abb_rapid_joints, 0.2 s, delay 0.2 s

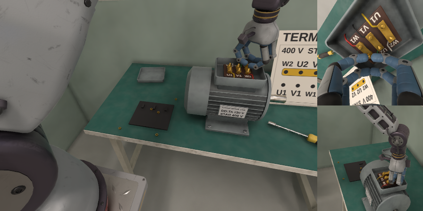R joints 35 41 89 1 43 -84, 799 -368 227, 10 -6 -99, 65 76 2, 5, tips 18 -11 131, 18 10 130, -18 6 130, -18 -6 130. Torso joints 455. Base. Camera 225 -214 535, 70 23 -68, 25 -96 -7
MoveAbsJ [34.6,41.1,89.0,0.9,43.1,-84.4], vmax, fine, tool0;
g_MoveTo 4.6;
Set_thumb [18.5,-10.6,130.8];
Set_index [18.4,10.0,130.2];
Set_middle [-18.4,6.4,129.7];
Set_ring [-18.4,-6.1,129.7];
Set_torso [455.0];
Set_base [0.0,0.0,0.0];

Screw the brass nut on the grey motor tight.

MoveAbsJ [31.8,42.4,87.0,-10.4,47.1,-58.4], vmax, fine, tool0;
g_MoveTo 0.0;
Set_thumb [18.5,-5.9,128.0];
Set_index [18.4,4.9,129.0];
Set_middle [-18.4,3.1,128.1];
Set_ring [-18.4,-2.8,128.1];
Set_base [-0.2,0.0,0.0];
